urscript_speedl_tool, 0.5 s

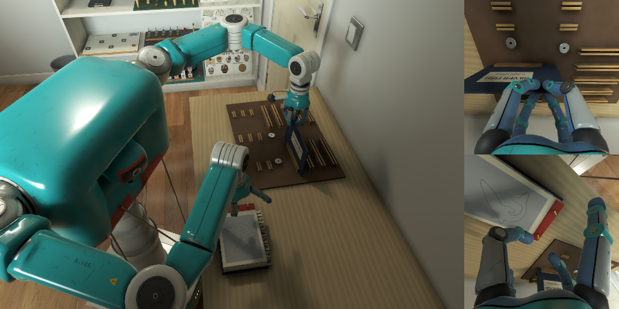R 13 673 448, 9 98 18, 10 -19 98, 34, tips 0 -24 112, 86 0 117, 0 23 112, -85 0 117. L 207 658 756, 0 100 -1, -82 0 57, 11, tips 0 12 123, 13 0 123, 0 -13 123, -13 0 123. Base. Camera 1549, 0 74 67, 100 0 0

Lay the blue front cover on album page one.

speedl(in_tool([-0.039, -0.036, -0.174, -0.77, -0.39, 1.19]), a=5) # right
rq_move(4) # right
set_thumb([0.000, -0.076, 0.020]) # right
set_index([0.012, 0.000, -0.010]) # right
set_middle([0.000, 0.074, 0.018]) # right
set_ring([-0.012, 0.000, -0.009]) # right
speedl(in_tool([0.004, 0.002, -0.058, 0.00, 0.00, 0.00]), a=5) # left
rq_move(255) # left
set_thumb([0.000, -0.029, -0.017]) # left
set_index([-0.042, 0.000, -0.028]) # left
set_middle([0.000, 0.042, -0.027]) # left
set_ring([0.041, 0.000, -0.027]) # left
set_base([0.000, 0.000, 0.000])
